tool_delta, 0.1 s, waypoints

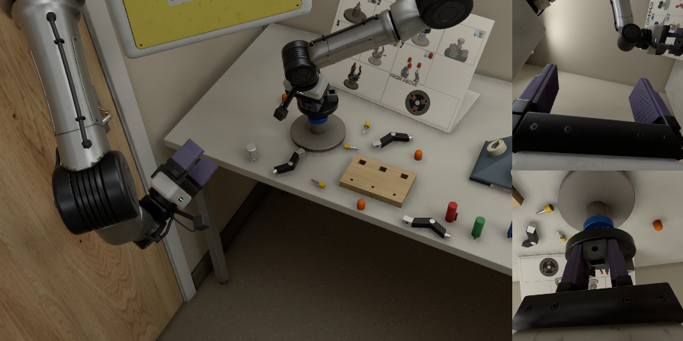R 56 957 1103, 17 94 30, -87 0 50, 27. L -180 810 787, 69 -37 62, 11 90 42, 94. Base. Camera 1100, -6 73 68, 100 9 0

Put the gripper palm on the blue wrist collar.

R506501519500500500488 L500500500 B500500500
